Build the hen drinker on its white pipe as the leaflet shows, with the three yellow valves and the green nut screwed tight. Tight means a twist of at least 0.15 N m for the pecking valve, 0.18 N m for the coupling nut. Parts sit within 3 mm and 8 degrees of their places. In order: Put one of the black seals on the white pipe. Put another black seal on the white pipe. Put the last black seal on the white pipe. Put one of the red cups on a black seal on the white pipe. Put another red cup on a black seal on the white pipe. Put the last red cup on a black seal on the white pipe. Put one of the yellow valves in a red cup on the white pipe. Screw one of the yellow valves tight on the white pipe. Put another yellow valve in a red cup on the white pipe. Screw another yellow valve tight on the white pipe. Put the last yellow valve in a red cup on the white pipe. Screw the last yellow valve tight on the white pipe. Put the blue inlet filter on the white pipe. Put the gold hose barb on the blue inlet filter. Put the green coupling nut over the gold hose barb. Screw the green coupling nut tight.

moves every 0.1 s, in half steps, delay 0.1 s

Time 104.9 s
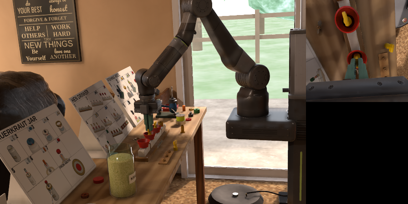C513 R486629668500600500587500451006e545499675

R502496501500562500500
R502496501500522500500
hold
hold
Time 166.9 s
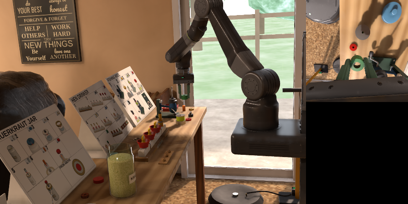C513 R533619771500600500400500506032e562500708

R454486420499462502500
R454488420499462502500
R454490420500462500500
R455490418500462500500
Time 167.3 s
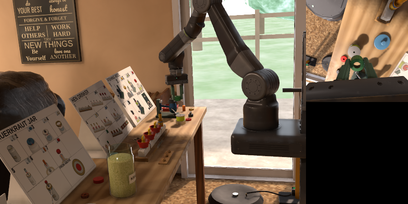C513 R522616754500600500403500477032e559495697

R456490417500464500500
R456492417499464502500
R455494418499462502500
R453494417500462500500
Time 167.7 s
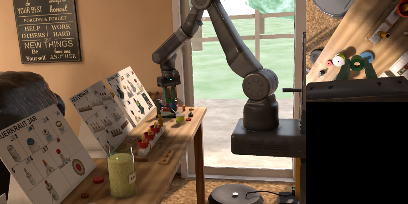C513 R512615736500600500413500450032e556492686

R455494418500464500500
R464502433499468502500
R474510452499476502500
R487522472498484499500
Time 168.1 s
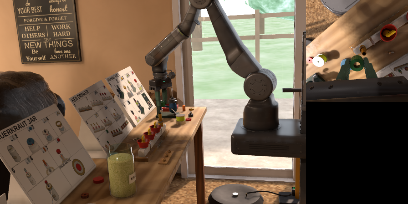C513 R502614719500600501431501428032e552491677

R496528486500490500500
R499518494
R501504498
hold
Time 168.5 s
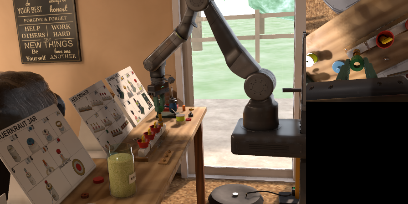C513 R499619715500600501437500422032e549493676

hold
hold
hold
R503500500
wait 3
R502518501
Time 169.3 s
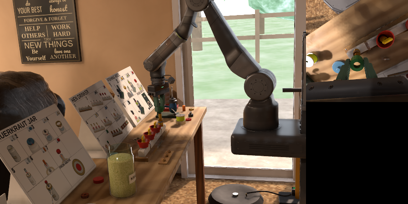C513 R500620716500600501437500423032e549493677

R502538501
R502546501
R504544501
R504542501
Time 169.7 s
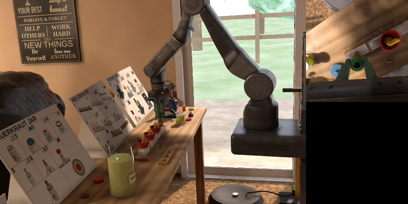C513 R499628716500600500437500423032e545496679

R503538500500508500500
R501522498500546500500
R501508498500586500500
R501508498500606500500
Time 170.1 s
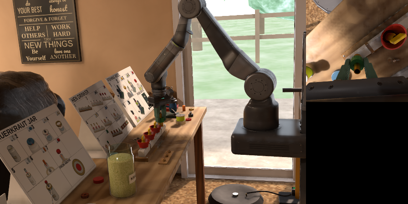C513 R500633716500600500420500440032e541499681

R501502498500610500500
R501500498500610500500
R501500498500608500500
R501500498500608500500
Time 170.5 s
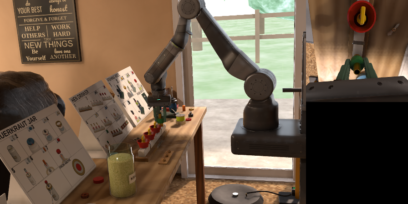C513 R499634716500600500402500518032e540500681

R500500500500610500500
R500500500500610500500
R500500500500610500500
R500500500500608500500
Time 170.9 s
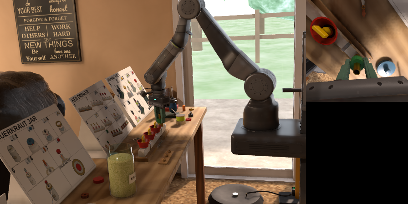C513 R499634716500600500448500585032e540500681

R500500500500608500500
R500500500500610500500
R502498501500610500500
R502498501499608502500
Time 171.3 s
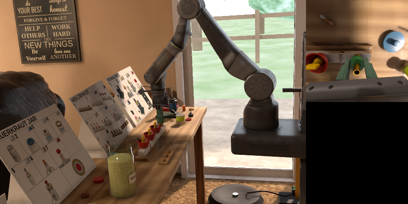C513 R499634716500600500528500596032e540500681

R502498501499608502500
R502498501500610500500
R502498501500610500500
R502498501502608501500
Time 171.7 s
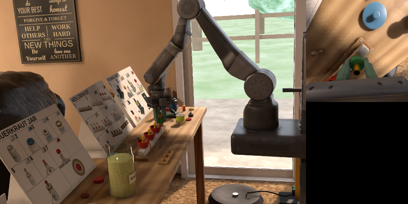C513 R499634716500600500590500544032e540500681

R502498501502608501500
R502498501500610500500
R502498501500610500500
R503498500502608501500
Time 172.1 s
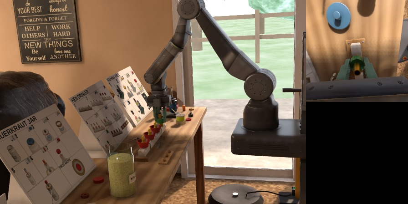C513 R499634716500600500593500462032e540500681

R503498500502608501500
R503498500500608500500
R503498500500608500500
R503496500500608500500
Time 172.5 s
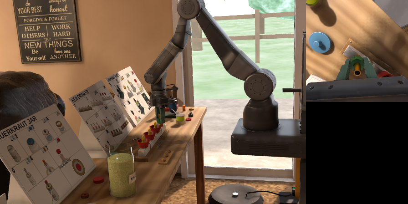C513 R499634716500600500535500406032e540500681

R503496500500600500516
R503496500500562500500
hold
hold
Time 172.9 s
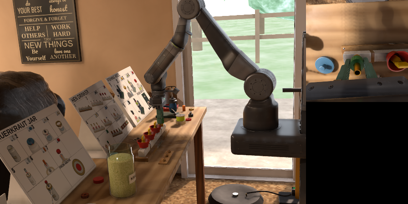C513 R500634716500600500477500403037e540500681

R501498498500500500500
hold
R501500498500492500500
R503498500500454500500
R502498501500414500500
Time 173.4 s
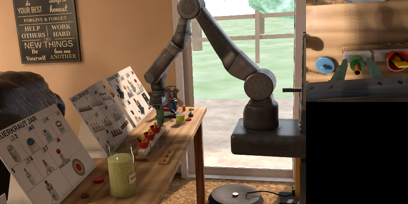C513 R500634716500600500479500402048e540500681

R502498501502396501500
R501500498502392501500
R501498498500390500500
R500498500500390500500
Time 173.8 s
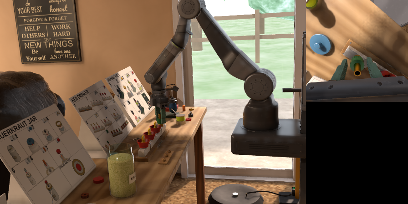C513 R500634716500600501550501413048e540500681

R500498500500392500500
R500500500500392500500
R500500500500392500500
R500498500500392500500
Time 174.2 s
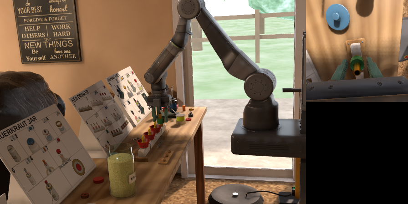C513 R499634717500600500598500479048e540500681

R501498498500392500500
R501498498500392500500
R501500498500392500500
R501498498500392500500
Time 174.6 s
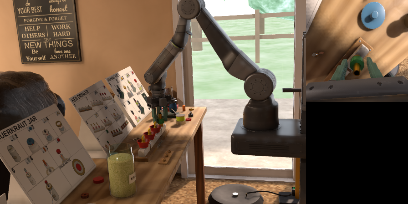C513 R499634717500600500581501558048e540500681

R501498498500392500500
R501498498500392500500
R501500498500392500500
R501500498502390501500
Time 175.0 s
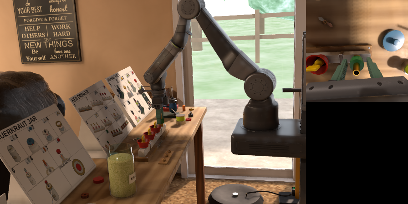C513 R499634716500600499512501599048e540500681

R504498498502390501500
R504498498500392500500
R501500498500392500500
R501500498500392500500
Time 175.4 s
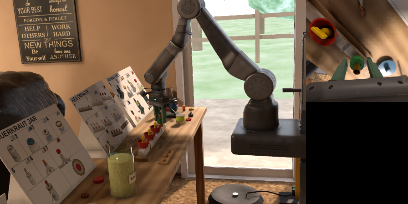C513 R499634716500600500434500575048e540500681

R503498500500392500500
R503498500502392501500
R503500500502392501500
R501500498500392500500
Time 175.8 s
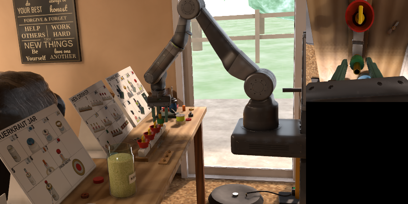C513 R499634716500600500400500502048e540500681

R501498498500392500500
R503498500500400500500
R503498500500438500500
hold
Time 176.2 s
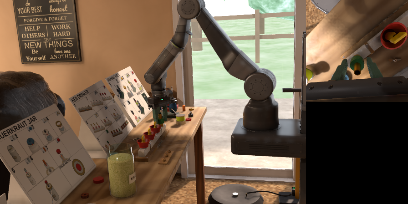C513 R500634716500600500430500429048e540500681

hold
R501498498500500500460
R501498498500500500460
R501498498500500500460
hold
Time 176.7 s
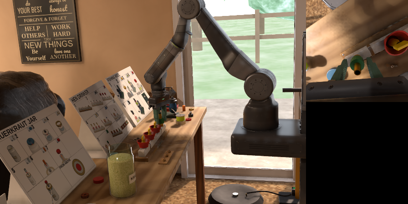C513 R500634716500600500437500423048e540500681

R503500500500500500467
hold
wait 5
R503500500500546500500
R501498498500592500500
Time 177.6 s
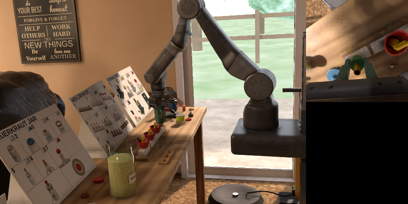C513 R500634716500600500437500423032e540500681

R501498498500608500500
R501498498500608500500
R500498500500608500500
R500498500500608500500
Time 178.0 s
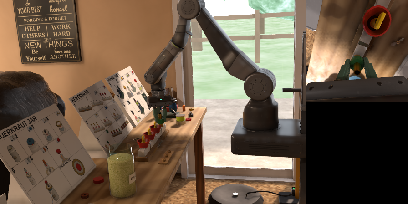C513 R499634716500600500401500487032e540500681

R500498500500608500500
R500498500500608500500
R502498501500610500500
R502498501500610500500
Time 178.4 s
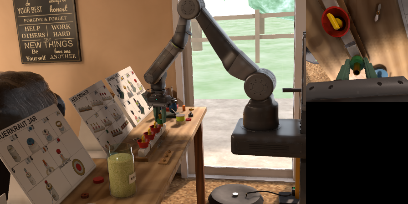C513 R499634716500600499424500565032e540500681

R502498501500608500500
R502498501500608500500
R502498501500608500500
R502496501500608500500
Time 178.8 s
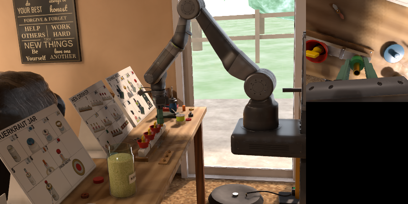C513 R499634716500600500497500600032e540500681

R502496501500608500500
R502496501500608500500
R503496500500610500500
R503496500500610500500
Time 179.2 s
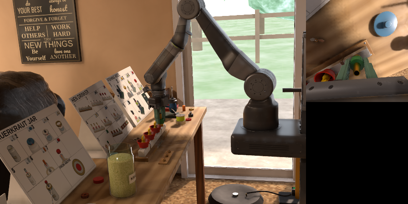C513 R499635716500600500572500570032e540500681

R503496500500608500500
R503496500500608500500
R503496500500608500500
R503496500500608500500
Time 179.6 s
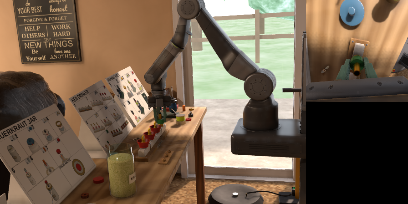C513 R499635717500600500600500493032e540500681

R503496500500608500500
R503496500500610500500
R503496500500610500500
R503496500500608500500
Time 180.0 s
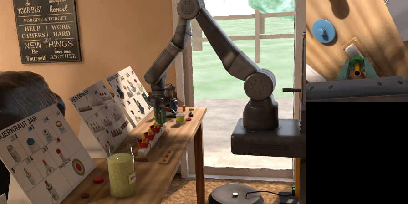C513 R500635716500600500562500421032e540500681

R501494498500608500500
R501494498500600500516
R500494500499562502500
hold
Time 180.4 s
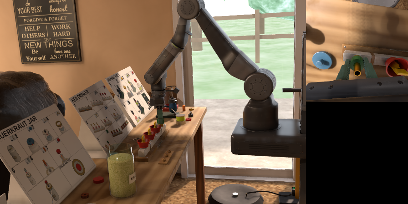C513 R500635716500600500486500401032e540500681

R502494501
R503498500500500500500
hold
R501500498500492500500
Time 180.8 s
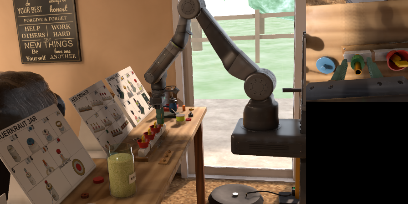C513 R500634716500600500477500403048e540500681

R502500497500454500500
R501498498500414500500
R503498500500396500500
R502498501500392500500
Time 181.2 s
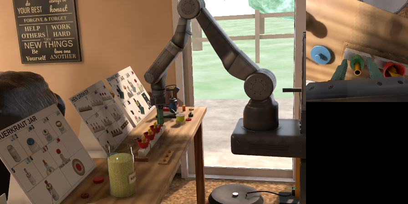C513 R500634716500600500521500402048e540500681

R500498500500390500500
R500498500500392500500
R501500498500392500500
R503500500500392500500
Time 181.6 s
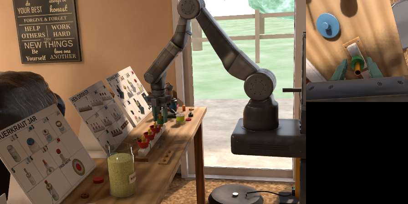C513 R499634717500600500587500450048e540500681

R501498498500392500500
R501498498500392500500
R500498500500392500500
R500500500500390500500
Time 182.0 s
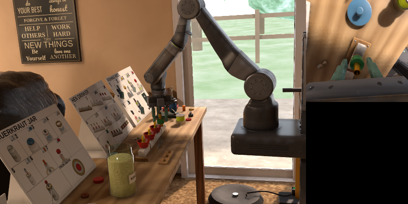C513 R499634717500600500595500530048e540500681

R501500498500390500500
R502498497500392500500
R501498498500392500500
R501498498500392500500
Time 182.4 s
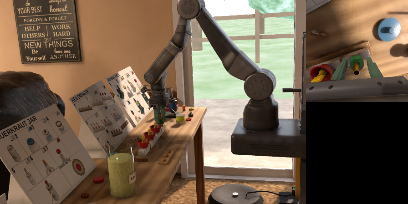C513 R499634716500600500541500591048e540500681

R501498498500392500500
R502498497500392500500
R502498497500392500500
R501498498500392500500
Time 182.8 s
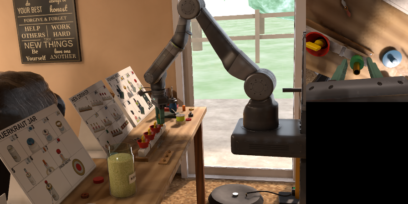C513 R499634716500600500460500592048e540500681

R501500498500392500500
R503500500500392500500
R503498500500392500500
R501498498500392500500
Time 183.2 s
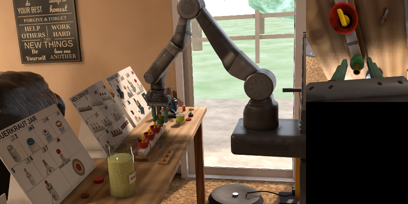C513 R499634716501600500405501532048e540500681

R501500498500390500500
R503500500499390502500
R503498500499392502500
R503498500502402501500
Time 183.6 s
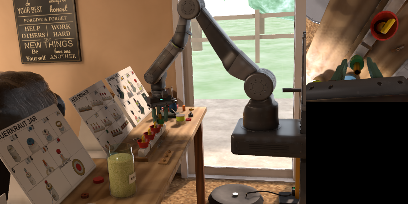C513 R499634716500600500413500451048e540500681

R503498500502440501500
R501498498500478500500
hold
R500500500500500500460
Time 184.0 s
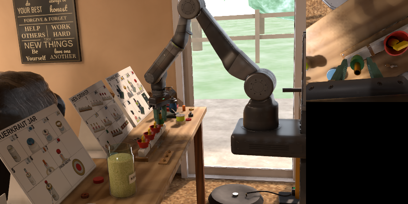C513 R500634716500600500437500422048e540500681

R502498501500502500460
R503498500500502500460
hold
R501500498500500500461
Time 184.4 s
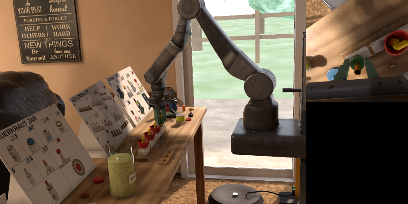C513 R500634716500600500437500423033e540500681

hold
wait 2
R501500498500546500500
R501500498500592500500
R500498500500606500500
